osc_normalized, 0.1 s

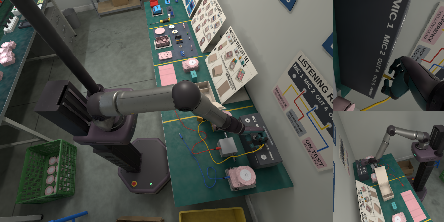R 767 -72 141, 48 -79 -39, 85 53 -2, 10, tips 20 28 107, 18 62 108, 7 44 65, -10 42 58, -22 41 53. Base. Camera 402 -338 997, -12 49 -87, 99 4 -11

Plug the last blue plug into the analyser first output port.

[0.000, 0.000, 0.000, 0.000, 0.000, 0.000, 0.79, 0.000, 0.000, 0.000, 0.000, 0.000, 0.000, -0.003, 0.000, 0.013, 0.000, -0.006, 0.013, -0.001, 0.000, 0.009, 0.000, 0.000, 0.000]
